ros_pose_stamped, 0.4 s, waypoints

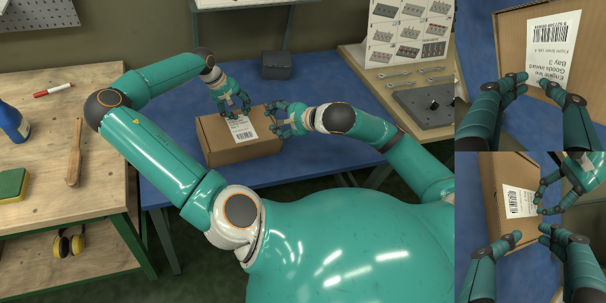R 442 106 1010, 60 48 -64, 64 18 74, 26, tips 0 -22 146, 12 21 146, -12 21 147. L 526 195 962, 10 -50 -86, -25 83 -50, 18, tips 0 24 148, 12 -11 147, -12 -11 147. Base. Camera -160 256 1608, 63 -2 -78, 0 -100 3
right_pose: {position: {x: 0.4424, y: 0.1061, z: 1.0103}, orientation: {x: 0.496, y: 0.757, z: 0.406, w: 0.130}}
right_gripper: {position: 0.0260}
right_thumb: {thumb_x: 0.0000, thumb_y: -0.0222, thumb_z: 0.1456}
right_index: {index_x: 0.0115, index_y: 0.0208, index_z: 0.1461}
right_middle: {middle_x: -0.0115, middle_y: 0.0209, middle_z: 0.1466}
left_pose: {position: {x: 0.5264, y: 0.1952, z: 0.9624}, orientation: {x: -0.134, y: 0.956, z: -0.261, w: 0.013}}
left_gripper: {position: 0.0175}
left_thumb: {thumb_x: 0.0000, thumb_y: 0.0237, thumb_z: 0.1485}
left_index: {index_x: 0.0115, index_y: -0.0110, index_z: 0.1468}
left_middle: {middle_x: -0.0115, middle_y: -0.0110, middle_z: 0.1467}
base: {forward: 0.0000, left: 0.0000, turn_left: 0.000}

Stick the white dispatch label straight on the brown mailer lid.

right_pose: {position: {x: 0.4572, y: 0.0161, z: 1.0233}, orientation: {x: 0.496, y: 0.758, z: 0.403, w: 0.130}}
right_gripper: {position: 0.0261}
right_index: {index_x: 0.0115, index_y: 0.0209, index_z: 0.1461}
right_middle: {middle_x: -0.0115, middle_y: 0.0203, middle_z: 0.1466}
left_pose: {position: {x: 0.4922, y: 0.1886, z: 0.9560}, orientation: {x: -0.135, y: 0.957, z: -0.258, w: 0.008}}
left_gripper: {position: 0.0293}
left_thumb: {thumb_x: 0.0000, thumb_y: 0.0335, thumb_z: 0.1500}
left_index: {index_x: 0.0115, index_y: -0.0109, index_z: 0.1460}
left_middle: {middle_x: -0.0115, middle_y: -0.0114, middle_z: 0.1461}
base: {forward: -0.0001, left: 0.0002, turn_left: 0.001}
